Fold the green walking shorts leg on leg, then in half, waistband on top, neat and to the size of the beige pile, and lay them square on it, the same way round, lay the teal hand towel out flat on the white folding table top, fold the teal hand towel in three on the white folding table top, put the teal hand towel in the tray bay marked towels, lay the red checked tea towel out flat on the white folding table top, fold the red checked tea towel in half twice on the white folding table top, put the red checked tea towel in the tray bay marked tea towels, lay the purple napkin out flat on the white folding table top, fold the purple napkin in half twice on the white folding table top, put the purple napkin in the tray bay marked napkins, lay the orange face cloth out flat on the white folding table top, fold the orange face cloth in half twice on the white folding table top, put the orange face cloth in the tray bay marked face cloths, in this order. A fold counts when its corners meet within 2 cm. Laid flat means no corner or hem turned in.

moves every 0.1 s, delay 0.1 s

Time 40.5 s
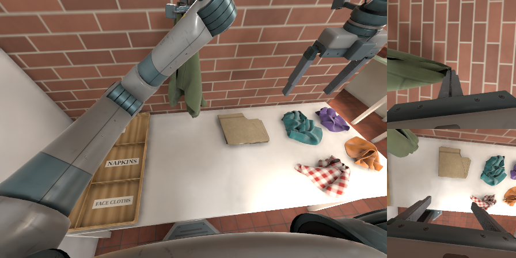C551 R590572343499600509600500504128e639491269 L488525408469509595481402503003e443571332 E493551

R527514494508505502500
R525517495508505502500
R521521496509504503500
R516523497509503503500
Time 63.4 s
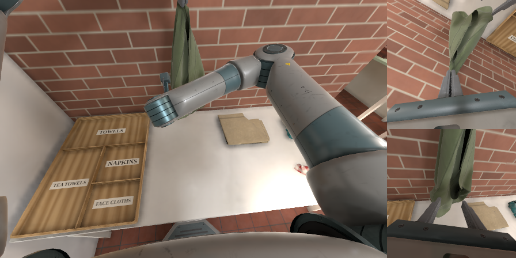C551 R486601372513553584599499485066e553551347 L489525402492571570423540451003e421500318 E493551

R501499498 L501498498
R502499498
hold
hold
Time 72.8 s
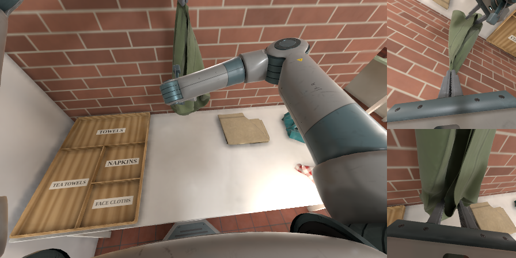C551 R491613398516560578598500480039e561548347 L489524402492571570423540451003e421500318 E493551

R500499499501500500490
R500499499501500500490
R500499499500500500497
hold
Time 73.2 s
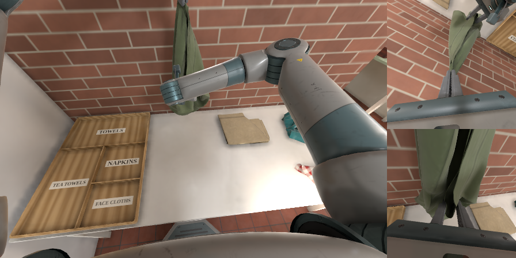C551 R491613398516560578598500479026e561548347 L489524402492571570423540451003e421500318 E493551

hold
hold
hold
hold
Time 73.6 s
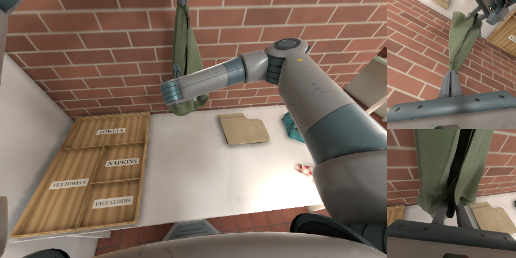C551 R491613398516560578598500480026e561548347 L489524402492571570423540451003e421500318 E493551

hold
hold
hold
hold
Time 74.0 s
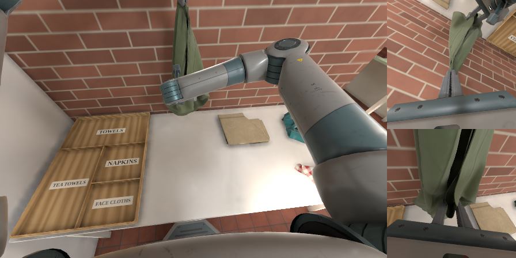C551 R491613398516560578598500480026e561548347 L489524402492571570423540451003e421500318 E493551

R500499498
hold
hold
hold
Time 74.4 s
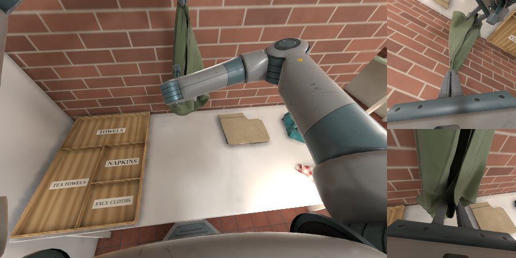C551 R491613398516560578598500480026e561548347 L489524402492571570423540451003e421500318 E493551

hold
hold
hold
hold
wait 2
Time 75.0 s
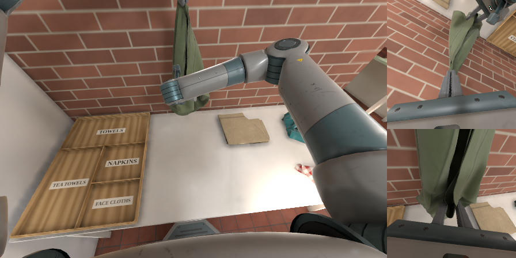C551 R491613398516560578598500480026e561548347 L489524402492571570423540451003e421500318 E493551

hold
hold
hold
hold
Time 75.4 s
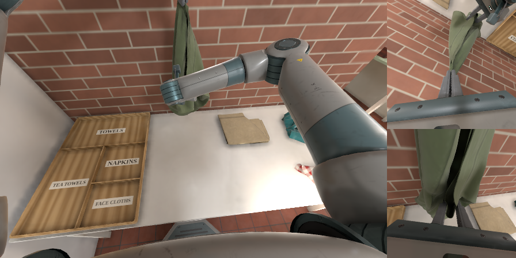C551 R491613398516560578598500480026e561548347 L489524402492571570423540451003e421500318 E493551

hold
hold
hold
hold
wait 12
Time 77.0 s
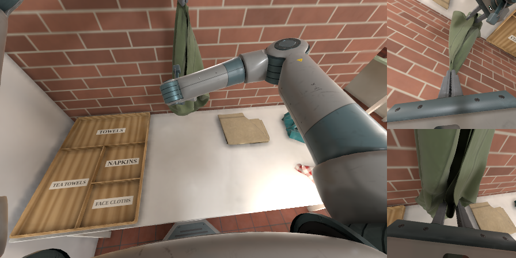C551 R491613398516560578598500480026e561548347 L489524402492571570423540451003e421500318 E493551

hold
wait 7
R500499499500500500490
R500499499500500500490
R500499499500500500490
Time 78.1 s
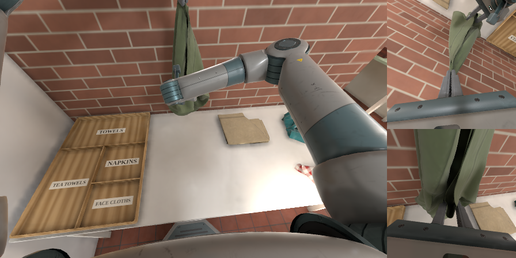C551 R491613398516560578598500480026e561548347 L489524402492571570423540451003e421500318 E493551

R500499498501500500497
hold
hold
R500498499500500500500
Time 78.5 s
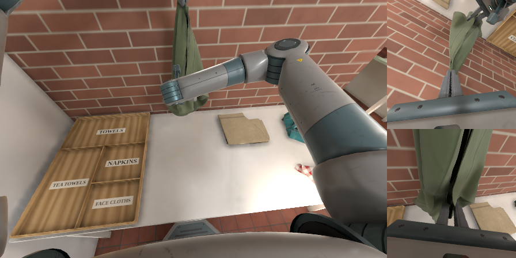C551 R491613398516560578598500480013e561548347 L489524402492571570423540451003e421500318 E493551

hold
hold
hold
hold
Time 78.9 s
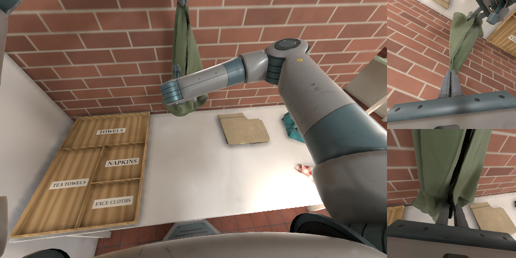C551 R491613398516560578598500480013e561548347 L489524402492571570423540451003e421500318 E493551

R500499498
hold
hold
hold
hold
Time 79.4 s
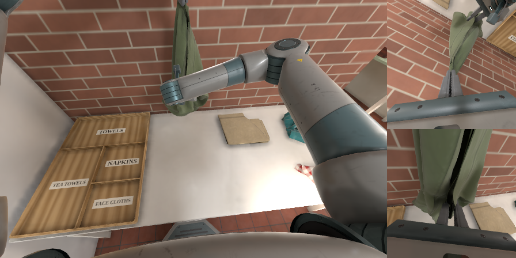C551 R491613398516560578598500480013e562548347 L489524402492571570423540451003e421500318 E493551

hold
hold
hold
hold
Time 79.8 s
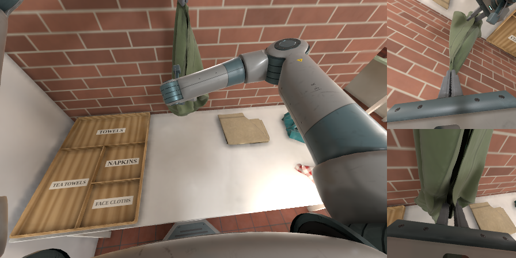C551 R491613398516560578598500480013e561548347 L489524402492571570423540451003e421500318 E493551

hold
hold
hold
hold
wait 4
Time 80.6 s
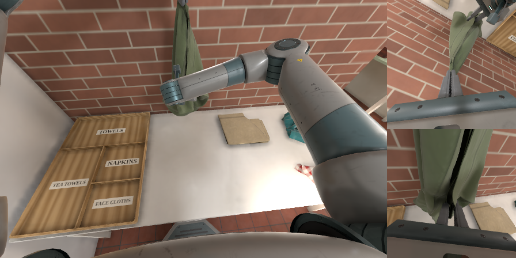C551 R491613398516560578598500480013e561548347 L489524402492571570423540451003e421500318 E493551

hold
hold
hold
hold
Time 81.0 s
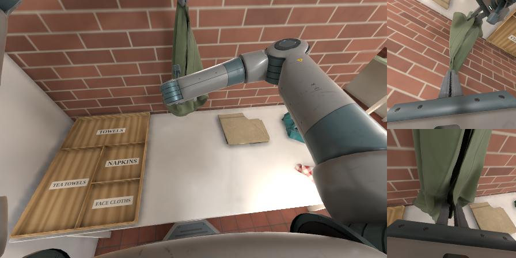C551 R491613398516560578598500480013e561548347 L489524402492571570423540451003e421500318 E493551

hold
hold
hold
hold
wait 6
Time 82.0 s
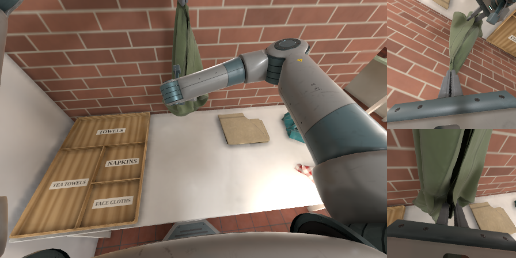C551 R491613398516560578598500480013e561548347 L489524402492571570423540451003e421500318 E493551

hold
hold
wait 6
R500499499500500500493
R500499499500500500493
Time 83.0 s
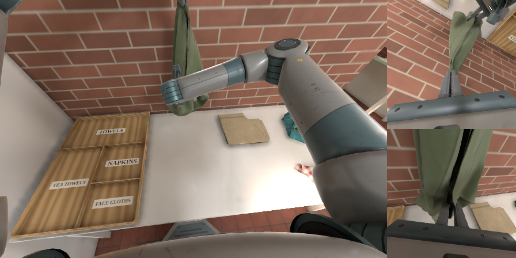C551 R491613398516560578598500480013e561548347 L489524402492571570423540451003e421500318 E493551

hold
hold
hold
hold
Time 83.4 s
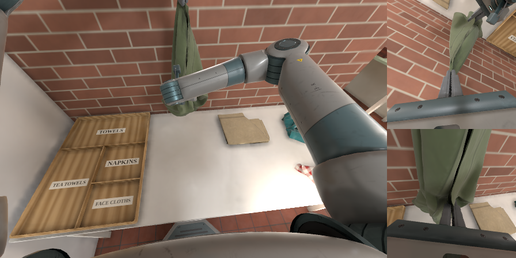C551 R491613398516560578598500480005e562548347 L489524402492571570423540451003e421500318 E493551

hold
hold
hold
hold
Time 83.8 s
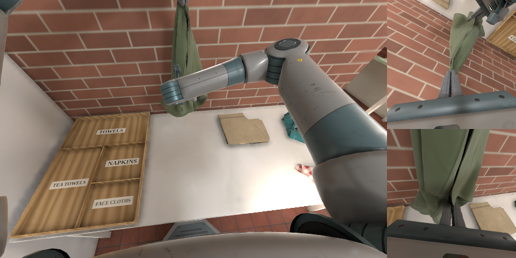C551 R491613398516560578598500480005e562548347 L489524402492571570423540451003e421500318 E493551

hold
hold
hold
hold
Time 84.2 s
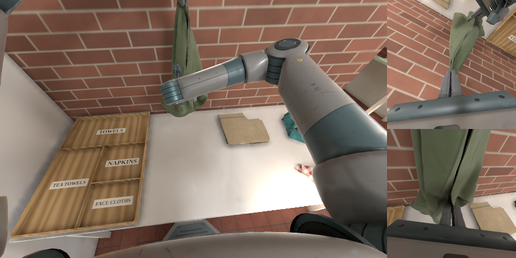C551 R491613398516560578598500480005e562548347 L489524402492571570423540451003e421500318 E493551

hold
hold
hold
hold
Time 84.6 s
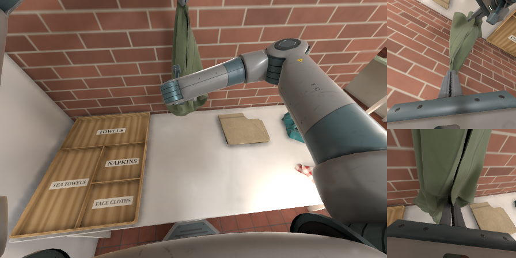C551 R491613398516560578598500480005e562548347 L489524402492571570423540451003e421500318 E493551

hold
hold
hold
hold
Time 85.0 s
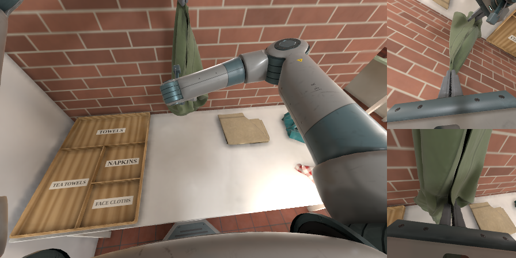C551 R491613398516560578598500480005e562548347 L489524402492571570423540451003e421500318 E493551

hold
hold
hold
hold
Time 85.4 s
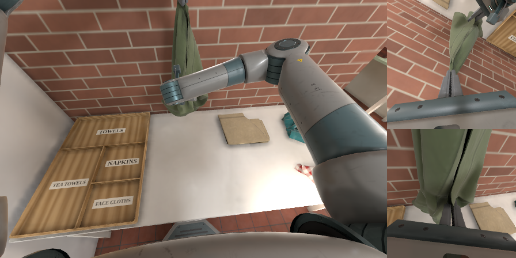C551 R491613398516560578598500480005e562548347 L489524402492571570423540451003e421500318 E493551

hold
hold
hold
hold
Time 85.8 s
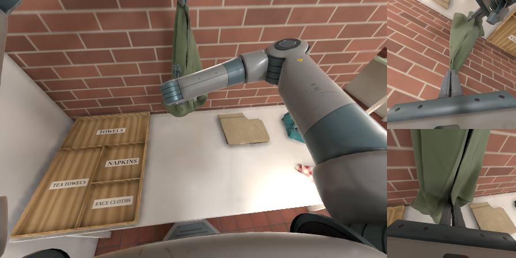C551 R491613398516560578598500480005e562548347 L489524402492571570423540451003e421500318 E493551

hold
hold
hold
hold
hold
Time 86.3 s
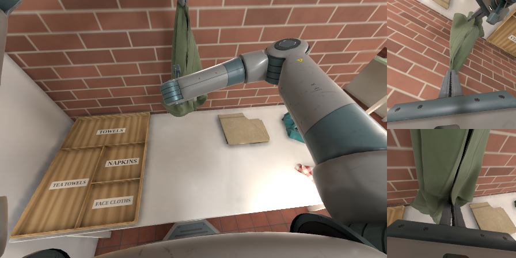C551 R491613398516560578598500480005e562548347 L489524402492571570423540451003e421500318 E493551

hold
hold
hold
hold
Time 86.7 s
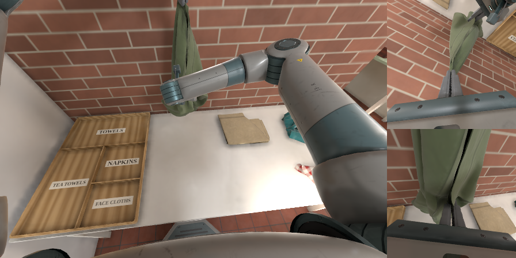C551 R491613398516560578598500480005e562548347 L489524402492571570423540451003e421500318 E493551

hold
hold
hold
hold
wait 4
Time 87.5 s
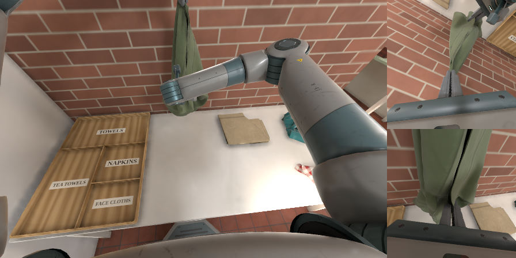C551 R491613398516560578598500480005e561548347 L489524402492571570423540451003e421500318 E493551

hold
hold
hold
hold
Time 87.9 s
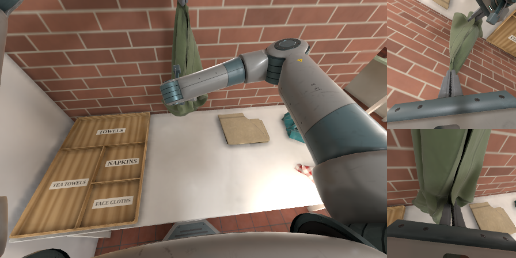C551 R491613398516560578598500480005e562548347 L489524402492571570423540451003e421500318 E493551

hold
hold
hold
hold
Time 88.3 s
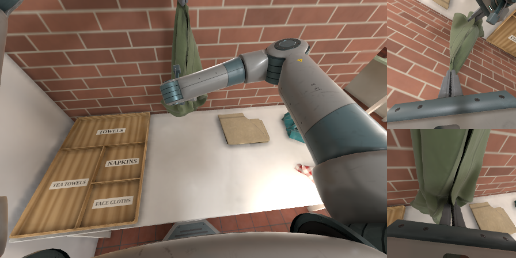C551 R491613398516560578598500480005e562548347 L489524402492571570423540451003e421500318 E493551

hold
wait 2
R504496495500498500500
R508493492500495500500
R512489487499492500500
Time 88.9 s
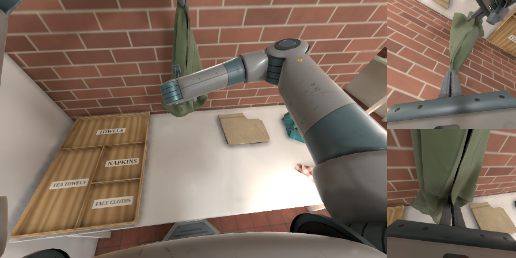C551 R491613398516560578598500480005e562548347 L489524402492571570423540451003e421500318 E493551

R514487483499489500500
R517486481499488500500
R518485480499487500500e540485492
R518486481499487500500
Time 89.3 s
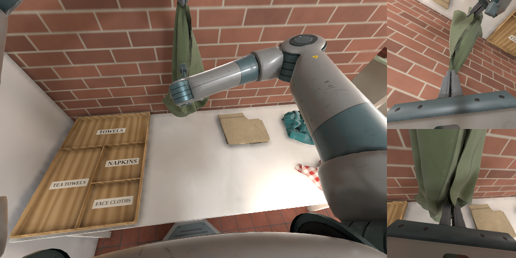C551 R496609393507561579600500492005e574544345 L489524402492571570423540451003e421500318 E493551

R518486481499487500500
R517486482499487500500
R517486482499487500500
R517485481499487500500
